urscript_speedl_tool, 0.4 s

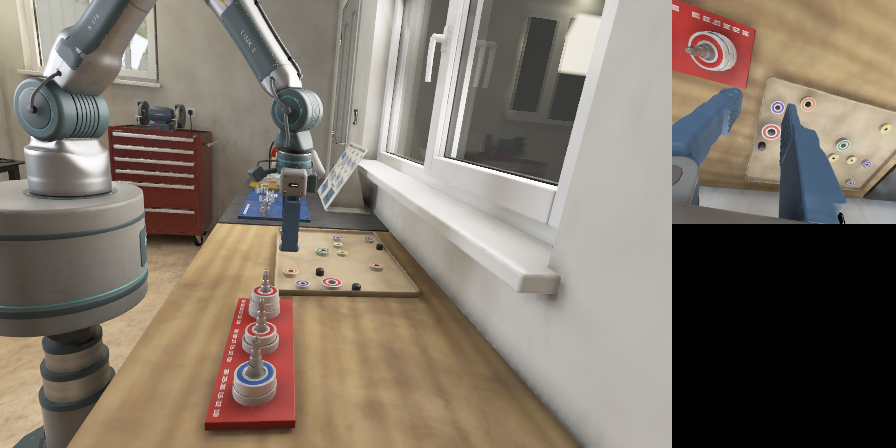R -75 233 710, -2 100 9, -13 -9 99, 51. Base. Camera 1156, 2 27 96, 100 -9 0

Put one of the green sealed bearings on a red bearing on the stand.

speedl(in_tool([-0.088, 0.206, 0.061, -0.01, 0.00, 0.00]), a=5)
rq_move(108)
set_base([0.000, 0.000, 0.000])
